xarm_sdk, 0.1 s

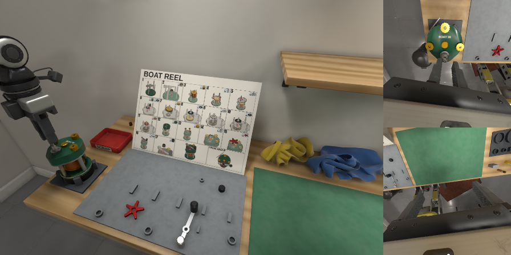R 370 -330 362, 0 0 -100, 0 -100 0, 110. L 413 469 179, -3 -2 -100, -28 -96 3, 23. Base. Head 13 36. Camera 125 20 481, 79 18 -58, 23 -97 0
right.set_servo_cartesian([369.8, -330.0, 362.5, 180.0, 0.0, 0.0])
right.set_gripper_position(850)
left.set_servo_cartesian([413.0, 469.1, 179.1, 178.4, 1.4, -16.5])
left.set_gripper_position(176)
base.move(0.0, 0.0, 0.0)
head.move(13.1, 35.6)

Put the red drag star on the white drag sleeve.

right.set_servo_cartesian([369.9, -330.1, 362.7, 180.0, 0.0, 0.0])
left.set_servo_cartesian([406.2, 436.7, 189.1, 178.9, 1.7, -6.5])
left.set_gripper_position(431)
base.move(-0.1, 0.0, 0.0)
